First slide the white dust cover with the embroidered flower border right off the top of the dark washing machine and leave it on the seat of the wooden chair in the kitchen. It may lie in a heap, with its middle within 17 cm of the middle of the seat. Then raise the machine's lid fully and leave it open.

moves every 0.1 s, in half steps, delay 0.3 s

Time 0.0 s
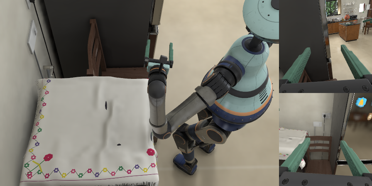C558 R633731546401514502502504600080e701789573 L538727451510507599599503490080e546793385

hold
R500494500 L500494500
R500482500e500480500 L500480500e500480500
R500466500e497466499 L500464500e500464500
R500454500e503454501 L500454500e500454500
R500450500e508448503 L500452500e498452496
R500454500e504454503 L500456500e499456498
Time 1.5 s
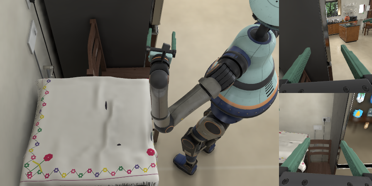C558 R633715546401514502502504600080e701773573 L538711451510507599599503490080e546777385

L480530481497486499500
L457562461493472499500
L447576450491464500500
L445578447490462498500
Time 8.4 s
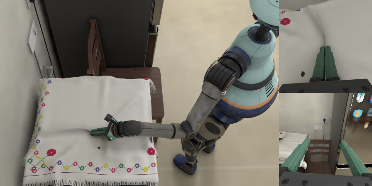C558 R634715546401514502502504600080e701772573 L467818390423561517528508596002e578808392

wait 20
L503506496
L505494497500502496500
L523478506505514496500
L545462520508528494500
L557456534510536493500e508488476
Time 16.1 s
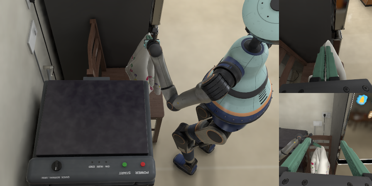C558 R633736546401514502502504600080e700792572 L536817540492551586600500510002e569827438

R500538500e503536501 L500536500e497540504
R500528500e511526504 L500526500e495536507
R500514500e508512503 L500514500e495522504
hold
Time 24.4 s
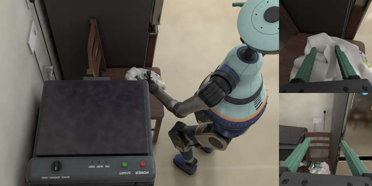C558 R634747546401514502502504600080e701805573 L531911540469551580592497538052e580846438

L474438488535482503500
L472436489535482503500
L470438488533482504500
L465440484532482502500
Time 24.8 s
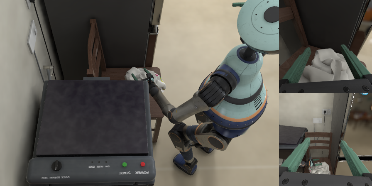C558 R633747546401514502502504600080e701805573 L526897538456528585586487549080e573845429

L465442484532480502500
L464442482532478502500
L464444482532478502500
L464444480532478502500
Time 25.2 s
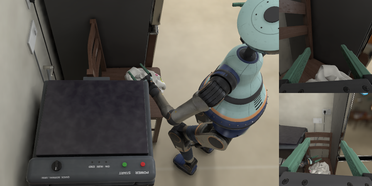C558 R633747546401514502502504600080e701805573 L518884535444506583579475556080e571845426

L460446477531478500500
L461450475530478498500
L461450475529476499500
L461450475530476501500
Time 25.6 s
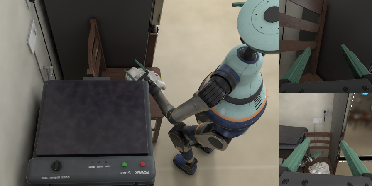C558 R633747546401514502502504600080e701805573 L510872530431487571570462561080e572845428

L463452474531476500500
L464454471530476498500
L464454471530474497500
L465458470528474498500
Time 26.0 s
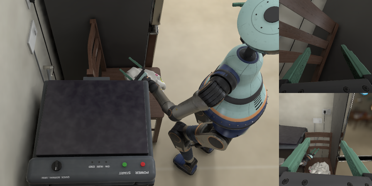C558 R633747546401514502502504600080e701805573 L502861524420473553559447562080e573845432

L465460470528474498500
L467462469527474496500
L469462468529474495500
L472464469529474495500
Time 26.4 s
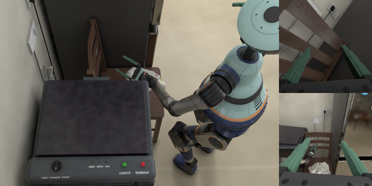C558 R633747546401514502502504600080e701805573 L494851517411465530546433558080e573844439

L473466468527474496500
L475468468527474496500
L477470467528474493500
L482470467528474493500
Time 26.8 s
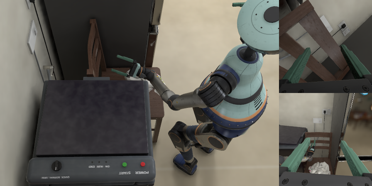C558 R633747546401514502502504600080e701805573 L487843510406465504532420550080e573841447

L484474468526472494500e485472534
L487476469525472492500e483470533
L489476468525474492500e485472529
L491478469527474491500e488472530
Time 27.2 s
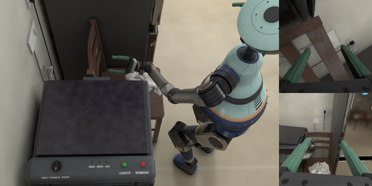C558 R633747546401514502502504600080e701805573 L482837503407471478519409537080e572837454

L496482469527474491500
L498482470526472489500
L503484470526472489500
L506486471524474490500
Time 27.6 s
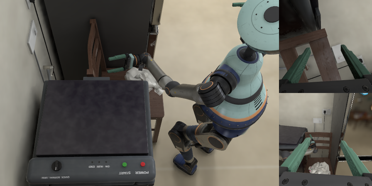C558 R633747546401514502502504600080e701805573 L480832496412484455507403521080e569831461

L510488471523474489500
L512488474523476489500
L508494485514484493500
hold
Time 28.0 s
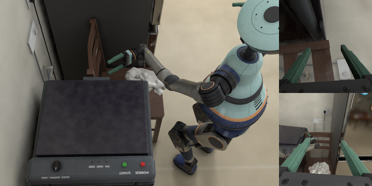C558 R633747546401514502502504600080e701805573 L481829489423501437497400503080e567825467

L499500498
hold
hold
L489494487500496500500
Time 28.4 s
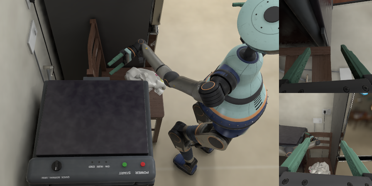C558 R633747546401514502502504600080e701805573 L482828487429510430493400493080e566821470

L478490473502494499500
L475488468502492499500
L479490466500492500500
L482492464500490500500
L484496463500490500500
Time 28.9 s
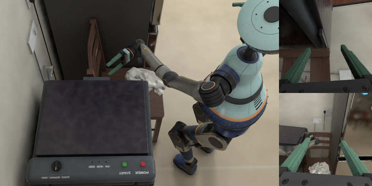C558 R633747546401514502502504600080e701805573 L480826484431510429493401493080e564820469

L491498478
hold
hold
L500488496
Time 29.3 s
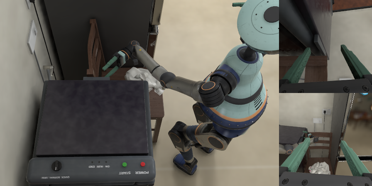C558 R633747546401514502502504600080e701805573 L476825476436511424493401492080e560819467

L501474493
L501458488
L501452484
L499446480
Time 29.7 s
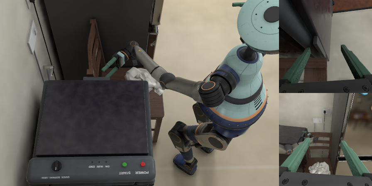C558 R633747546401514502502504600080e701805573 L475824475436511424493401492080e560820467

L499432476496498502500
L497422479497502499500
L496406482497506499500
L497394484500516500500
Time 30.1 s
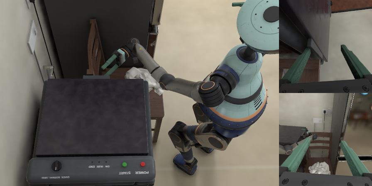C558 R633747547401514502502504600080e701805573 L476816474436513424492401490080e560821465

L497390479502524499500
L496390473501524497500
L496388469499520498500
L497388462498510501500
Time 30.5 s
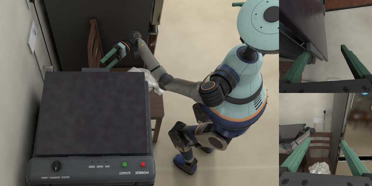C558 R633747547401514502502504600080e701805573 L475798471431515429490401489080e558820464

L499390456
L500390451495492507500
L502392445492486511500
L503394438490482512500
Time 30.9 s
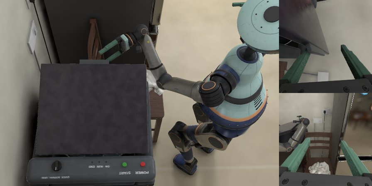C558 R633747546401514502502504600080e701805573 L475776466422519441485402488080e555816464

L504394431490480512500
L504400427488478512500
L504404422486476513500
L503408416485478514500
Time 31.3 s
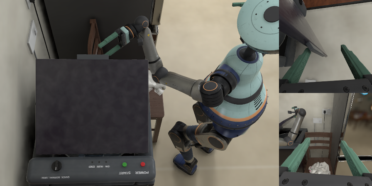C558 R633747547401514502502504600080e701805573 L476753456426514434491401490080e547804465

L503414411485480514500
L503422410486484512500
L502426403485488510500
L502432399485490510500
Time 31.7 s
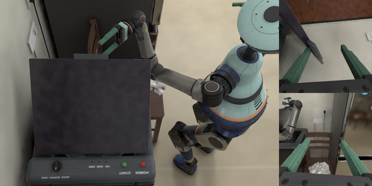C558 R634747547401514502502504600080e701805573 L477733441437502422500400497080e540793461

L502440399485490510500
L502444394485492510500
L502450394483492511500
L501458393482492509500
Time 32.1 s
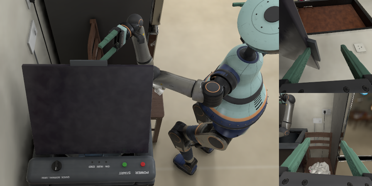C558 R634747546401514502502504600080e701805573 L479717422445490417507400507080e534788452

L502464390482494509500
L504472389480494510500
L504480389480494510500
L504488395482494509500
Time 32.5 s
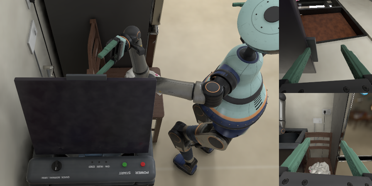C558 R634747546401514502502504600080e701805573 L480706400452477415512403519080e530787439

L505494406484496508500
L505500420486498507500
L504502436488498503500
L502502463494498501500
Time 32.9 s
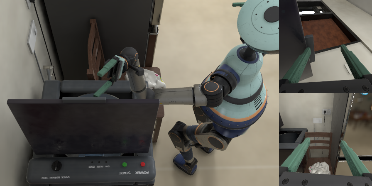C558 R634747546401514502502504600080e701805573 L481702377457462418518407533080e529792422

hold
hold
hold
L507502528
